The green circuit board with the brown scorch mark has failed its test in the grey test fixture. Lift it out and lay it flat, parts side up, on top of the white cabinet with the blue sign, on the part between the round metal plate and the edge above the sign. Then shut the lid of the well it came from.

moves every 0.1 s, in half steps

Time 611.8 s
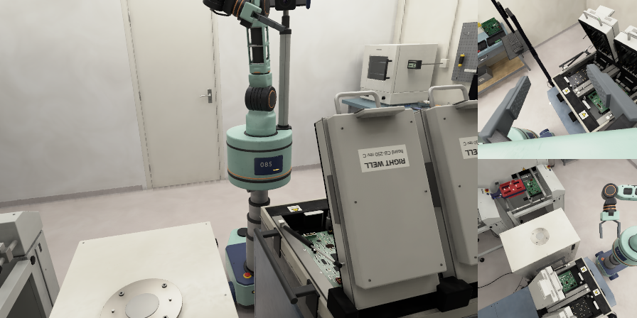C520 R537489521588545484479505402080e521461617

hold
R502508496498500501500
R505524489492502503500
R510552479484504506500
R516580466475508509500
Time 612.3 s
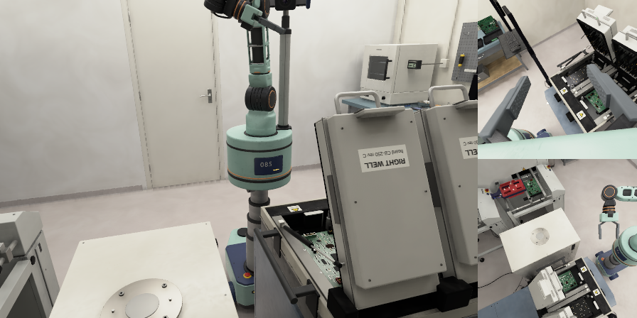C520 R537491520587545482479503402080e521461617

R522604457468510514500
R523620451466512518500
R523628448464512522500
R523630448465512523500
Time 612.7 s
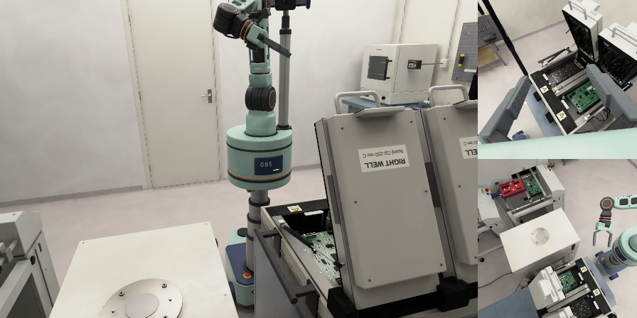C520 R541510511582548468474482405080e522461618

R522630447466510525500
R523630448467510527500
R522630447468510528500
R522630447469510530460
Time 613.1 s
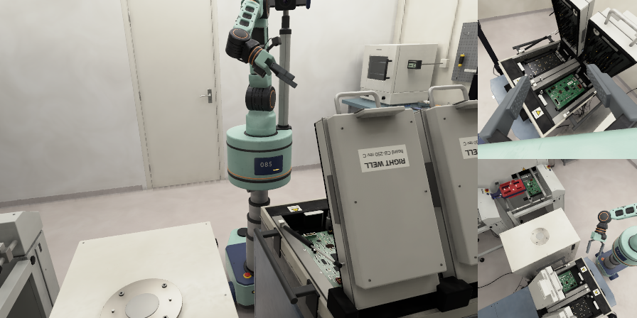C520 R545532502573551454473460412080e521461614

R523630448472510530460
R521630448475510531460
R522630450476508533500
R522630450477508534460
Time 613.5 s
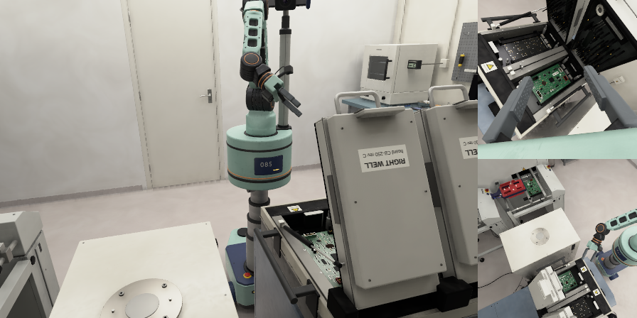C520 R548551495562554444476445420071e520464604

R522630450480508535467
R520630451483508535500
R520630453485506536500
R520632453487506538500
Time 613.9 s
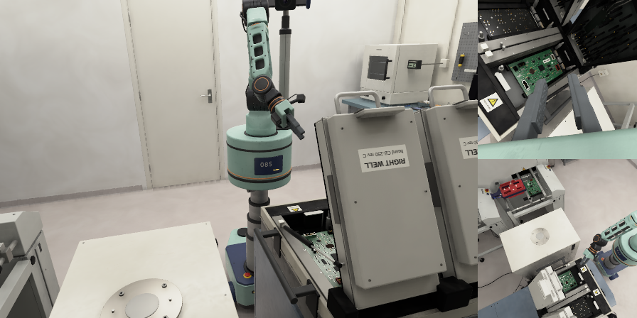C520 R552574485547559435487431428026e519469588

R520632453489506538500
R518634455495504539500
R515634457505504540500
R510634460515502538500
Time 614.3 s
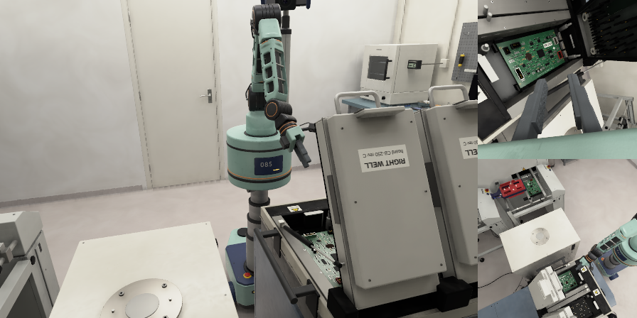C520 R555597478533566432501428431026e530479571

R507632464524502537500
R506628470530500535500
R504622473533498531500
R502614477535498527500
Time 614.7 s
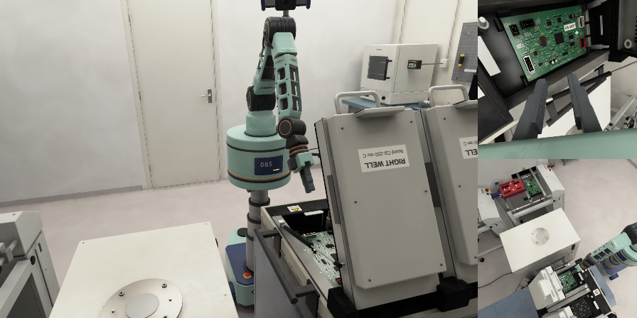C520 R556619473518581444514441420026e539491558

R501594483533498521500
R499570488526498514500
R500540493516498509500
hold
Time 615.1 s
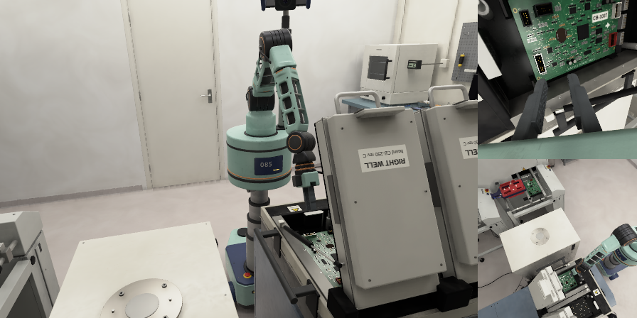C520 R556632470510590458520457412026e533501549

hold
hold
hold
hold
R500500500502502499500
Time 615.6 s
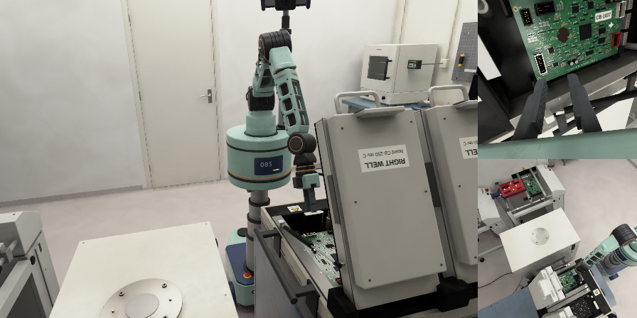C520 R557633470510591459521457412026e533502548

R501508502506502501500
R501520502514500503500
R504538502523500506500
R505552504534500508500
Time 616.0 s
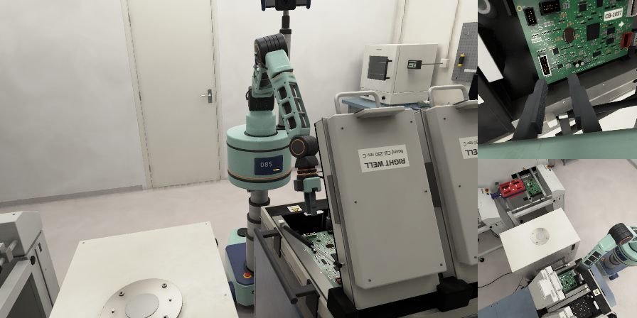C520 R557637470508594466521465409026e529505546

R506562506543500510500
R507568507547500510500e452608446
R506572508544500509500
R504574507539500508494
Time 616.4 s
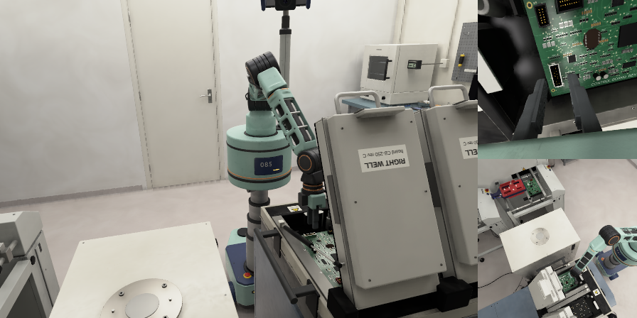C520 R558648471502600491522491403026e522521537

R503566505526500507500
R502554503
R501536502506500501504
R498522501
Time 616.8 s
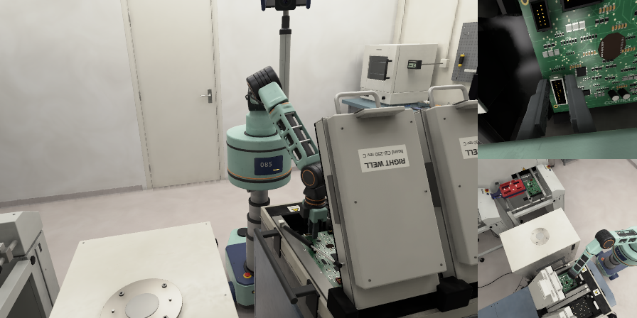C520 R558657471500600500522500403020e523534533

hold
hold
R499502503500500500480
hold
R499504503
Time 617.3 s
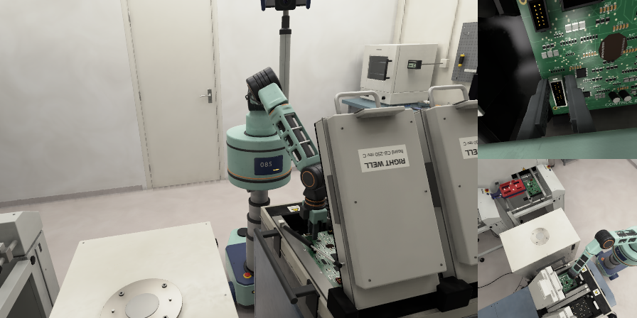C520 R558657471500600500522500403018e522535532

hold
hold
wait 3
R500494500497500499500
R500484500
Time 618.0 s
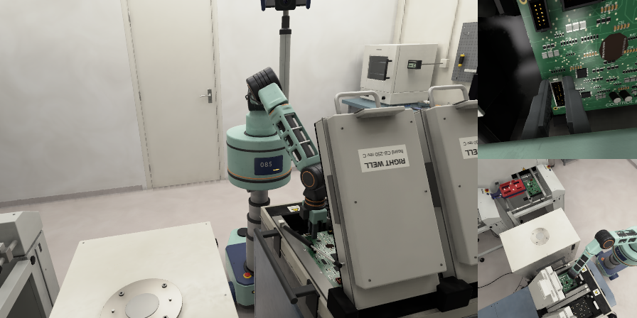C520 R558657472500600500523500403015e522534532

R500462500
R502440499
R500422500
R500416500497500499500
